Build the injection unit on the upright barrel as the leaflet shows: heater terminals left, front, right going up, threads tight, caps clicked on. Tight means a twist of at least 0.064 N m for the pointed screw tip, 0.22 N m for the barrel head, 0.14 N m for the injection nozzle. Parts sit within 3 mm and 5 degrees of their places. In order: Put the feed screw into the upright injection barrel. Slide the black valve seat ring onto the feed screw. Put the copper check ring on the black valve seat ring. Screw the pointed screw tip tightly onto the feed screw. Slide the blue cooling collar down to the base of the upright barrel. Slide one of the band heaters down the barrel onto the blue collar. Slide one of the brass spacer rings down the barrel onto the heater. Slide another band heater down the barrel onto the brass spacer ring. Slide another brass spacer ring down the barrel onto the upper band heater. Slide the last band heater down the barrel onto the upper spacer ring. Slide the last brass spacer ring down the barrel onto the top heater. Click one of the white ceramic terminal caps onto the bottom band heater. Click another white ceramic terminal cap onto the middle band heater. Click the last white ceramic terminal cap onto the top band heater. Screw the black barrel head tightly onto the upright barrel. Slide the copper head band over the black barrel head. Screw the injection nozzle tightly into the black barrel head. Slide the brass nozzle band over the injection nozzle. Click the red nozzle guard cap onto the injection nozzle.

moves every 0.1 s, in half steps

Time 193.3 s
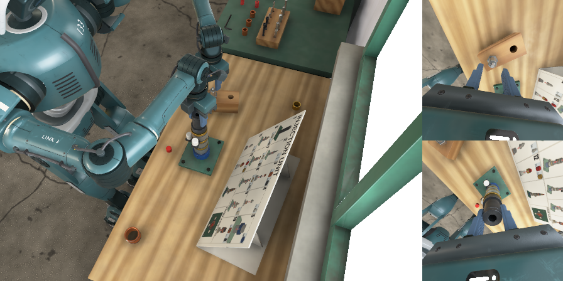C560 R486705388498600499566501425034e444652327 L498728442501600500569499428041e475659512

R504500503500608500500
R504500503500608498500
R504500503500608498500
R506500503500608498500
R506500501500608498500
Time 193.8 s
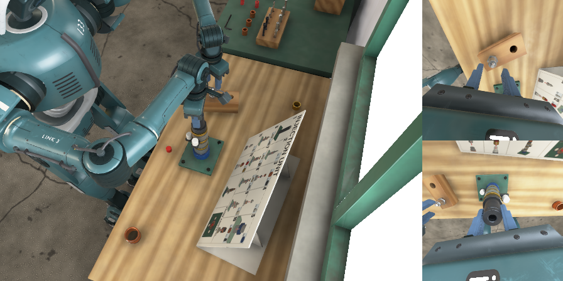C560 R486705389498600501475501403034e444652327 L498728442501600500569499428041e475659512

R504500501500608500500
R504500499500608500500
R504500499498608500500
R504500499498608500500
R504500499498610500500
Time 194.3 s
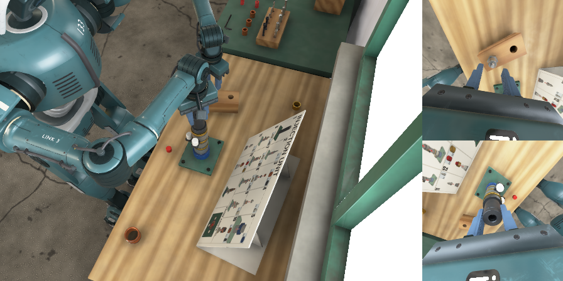C560 R486705390500600502409501459034e444652327 L498728442501600500569499428041e475659512

R502500498498606500500
R502500498498610500500
R502498498498586500500
R502498498498542500500
hold
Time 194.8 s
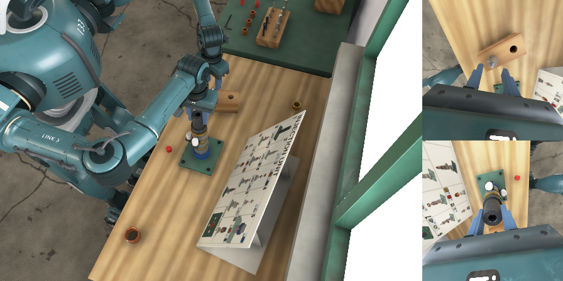C560 R486705390501600501406501534034e444652327 L498728442501600500569499428041e475659512

hold
R500498498500500500514
R500498498500500500509
hold
R500500502
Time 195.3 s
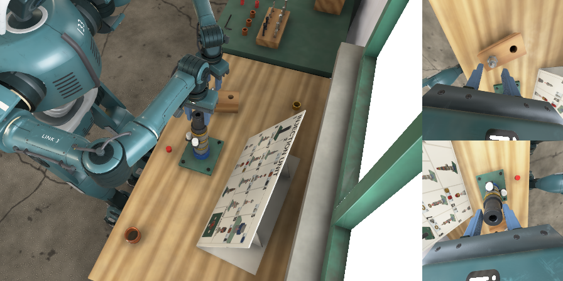C560 R486705390501600501406501535043e444652327 L498728442501600500569499428041e475659512

R500500502498492500500
R500500500500456500500
R500500500500416500500
R500502500500396500500
R500502500500392500500
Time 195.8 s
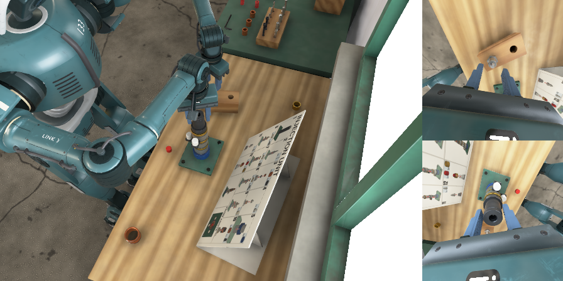C560 R486705390500600502403501475043e444652327 L498728442501600500569499428041e475659512

R500500500500394500500
R500500500500394500500
R500500500500392500500
R500502500500392500500
R500500500500392500500
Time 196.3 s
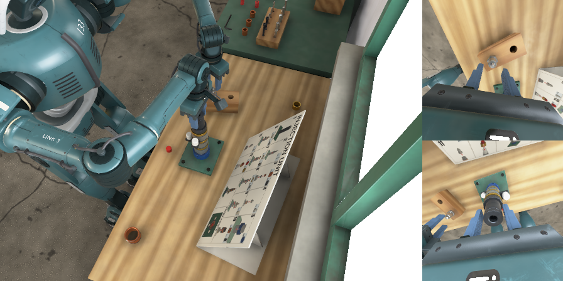C560 R486705389499600501457501410043e444652328 L498728442501600500569499428041e475659512

R500500500500392500500
R500498500500394500500
R500498500500392500500
R500500500500392500500
R500502500500392500500
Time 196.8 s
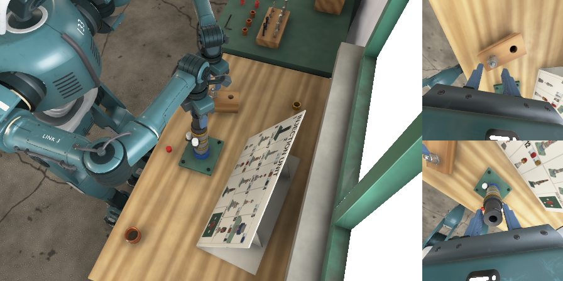C560 R487705389498600499560501420043e444652328 L498728442501600500569499428041e475659512

R500502498500394500500
R500500498500392500500
R500500500500392500500
R500500500500392500500
R500500500500394500500
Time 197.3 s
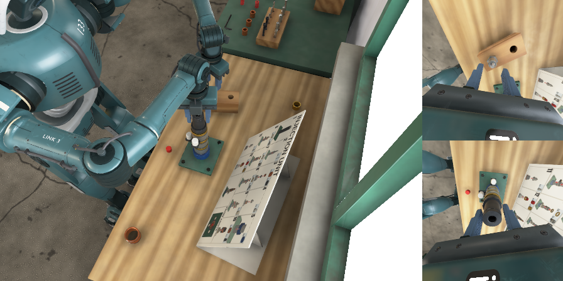C560 R487705389499600498600501496043e444653328 L498728442501600500569499428041e475659512

R500500500500392500500
R500502500500392500500
R500502500500392500500
R500500500500394502500
R500498500500394502500
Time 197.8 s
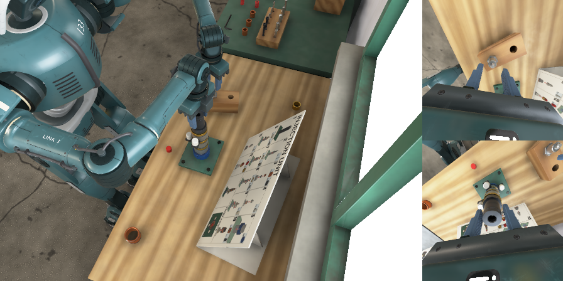C560 R488706390501600498559501581043e444653328 L498728442501600500569499428041e475659512

R500500500500392500500
R500500500500392500500
R500500500500392500500
R502500500500392500500
R502502500500392500500
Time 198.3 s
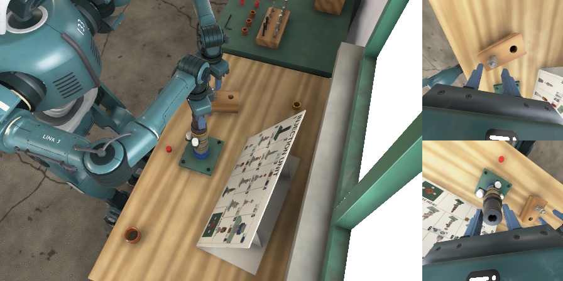C560 R487705390502600500465501594043e444653328 L498728442501600500569499428041e475659512

R500502500500400500500
R498500500500436500500
hold
R500500500500496500500
hold
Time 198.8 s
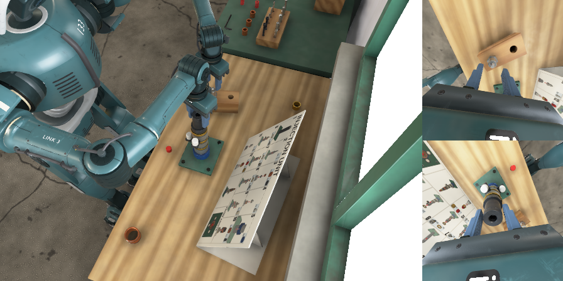C560 R487706390502600501425501567043e444653327 L498728442501600500569499428041e475659512

hold
R500500500500500500460
R500500500500500500460
R500500500500500500460
hold
